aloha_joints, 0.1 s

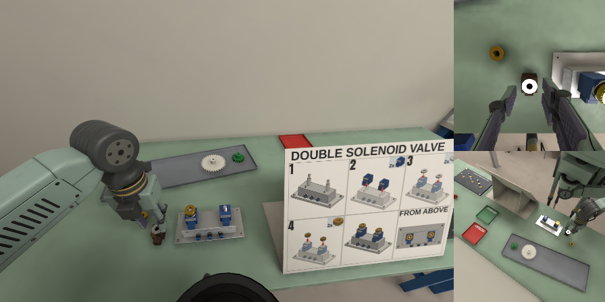R joints -113 102 62 137 62 99 -35, 441 191 73, 0 0 -100, 10 -99 0, 39. Torso joints 556. Base. Camera 241 1 475, 77 1 -64, 1 -100 0
[-1.979, 1.775, 1.088, 2.387, 1.075, 1.733, -0.603, 0.33, 0.556, 0.000, 0.000, 0.000]

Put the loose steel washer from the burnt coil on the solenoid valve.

[-1.980, 1.768, 1.102, 2.396, 1.089, 1.725, -0.604, 0.30, 0.556, 0.000, 0.000, 0.000]
